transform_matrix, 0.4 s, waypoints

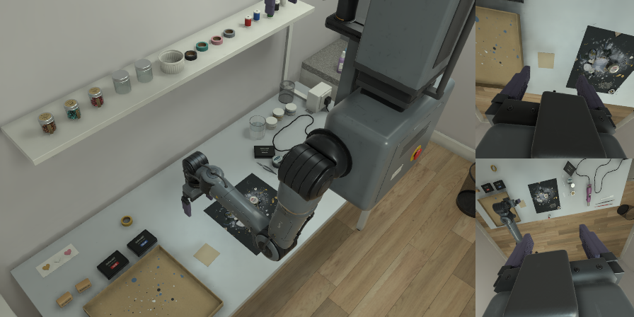R 445 -130 866, 0 0 -100, 0 -100 0, 94. L 455 230 232, 0 0 -100, 0 -100 0, 94. Base. Camera -296 833 1464, 47 -51 -72, -72 -70 2
right matrix: 1.000 0.000 0.000 0.445 0.000 -1.000 0.000 -0.130 0.000 0.000 -1.000 0.866; gripper: 0.094
left matrix: 1.000 0.000 0.000 0.455 0.000 -1.000 -0.001 0.230 0.000 0.001 -1.000 0.232; gripper: 0.094
base: 0.000 0.000 0.000

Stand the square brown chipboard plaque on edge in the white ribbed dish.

right matrix: 1.000 0.000 0.000 0.445 0.000 -1.000 0.000 -0.129 0.000 0.000 -1.000 0.866
left matrix: 1.000 0.000 0.000 0.455 0.000 -1.000 0.000 0.231 0.000 0.000 -1.000 0.232
base: 0.000 -0.020 0.000
